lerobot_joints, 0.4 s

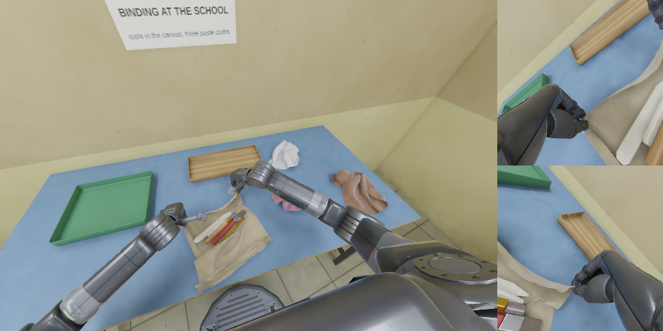R joints 32 28 -46 101 26 -65 27, 489 -94 67, 4 4 -100, 93 37 5, 0, tips 14 42 125, 22 51 126, 4 47 126, -12 47 122, -28 49 109. L joints 23 34 -52 117 4 -81 61, 414 133 51, 5 0 -100, -100 -6 -5, 0, tips 14 -39 126, 21 -52 126, 3 -47 126, -13 -47 122, -27 -49 110. Torso joints 371. Base. Camera 70 -22 663, 66 -19 -73, -27 -96 0
{"right_j1.pos": 31.6, "right_j2.pos": 28.2, "right_j3.pos": -46.2, "right_j4.pos": 101.0, "right_j5.pos": 26.2, "right_j6.pos": -65.5, "right_j7.pos": 27.2, "right_grip.pos": 0, "right_thumb_x.pos": 14.5, "right_thumb_y.pos": 41.7, "right_thumb_z.pos": 125.2, "right_index_x.pos": 22.2, "right_index_y.pos": 50.8, "right_index_z.pos": 125.8, "right_middle_x.pos": 4.3, "right_middle_y.pos": 47.4, "right_middle_z.pos": 126.1, "right_ring_x.pos": -12.4, "right_ring_y.pos": 46.7, "right_ring_z.pos": 121.9, "right_little_x.pos": -28.0, "right_little_y.pos": 49.3, "right_little_z.pos": 108.7, "left_j1.pos": 22.9, "left_j2.pos": 33.7, "left_j3.pos": -52.5, "left_j4.pos": 116.7, "left_j5.pos": 4.0, "left_j6.pos": -81.3, "left_j7.pos": 61.2, "left_grip.pos": 0, "left_thumb_x.pos": 14.4, "left_thumb_y.pos": -39.0, "left_thumb_z.pos": 125.6, "left_index_x.pos": 20.7, "left_index_y.pos": -52.0, "left_index_z.pos": 126.1, "left_middle_x.pos": 3.1, "left_middle_y.pos": -47.4, "left_middle_z.pos": 126.2, "left_ring_x.pos": -12.5, "left_ring_y.pos": -47.0, "left_ring_z.pos": 121.8, "left_little_x.pos": -27.2, "left_little_y.pos": -48.8, "left_little_z.pos": 109.6, "t1.pos": 370.7, "forward.pos": 0.0, "left.pos": 0.0, "turn_left.pos": 0.0}

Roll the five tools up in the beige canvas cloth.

{"right_j1.pos": 33.6, "right_j2.pos": 25.3, "right_j3.pos": -46.7, "right_j4.pos": 92.9, "right_j5.pos": 27.0, "right_j6.pos": -61.5, "right_j7.pos": 24.4, "right_grip.pos": 0, "right_thumb_x.pos": 16.2, "right_thumb_y.pos": 54.1, "right_thumb_z.pos": 120.9, "right_index_x.pos": 20.8, "right_index_y.pos": 42.9, "right_index_z.pos": 122.7, "right_middle_x.pos": 4.6, "right_middle_y.pos": 43.7, "right_middle_z.pos": 124.1, "right_ring_x.pos": -12.4, "right_ring_y.pos": 46.7, "right_ring_z.pos": 121.9, "right_little_x.pos": -27.7, "right_little_y.pos": 49.7, "right_little_z.pos": 109.2, "left_j1.pos": 23.0, "left_j2.pos": 33.4, "left_j3.pos": -52.0, "left_j4.pos": 114.2, "left_j5.pos": 4.1, "left_j6.pos": -80.0, "left_j7.pos": 61.3, "left_grip.pos": 0, "left_thumb_x.pos": 16.0, "left_thumb_y.pos": -54.4, "left_thumb_z.pos": 121.0, "left_index_x.pos": 20.0, "left_index_y.pos": -43.8, "left_index_z.pos": 123.3, "left_middle_x.pos": 3.9, "left_middle_y.pos": -43.3, "left_middle_z.pos": 124.2, "left_ring_x.pos": -12.5, "left_ring_y.pos": -46.9, "left_ring_z.pos": 121.8, "left_little_x.pos": -27.1, "left_little_y.pos": -48.8, "left_little_z.pos": 109.5, "t1.pos": 370.6, "forward.pos": 0.0, "left.pos": 0.0, "turn_left.pos": 0.0}
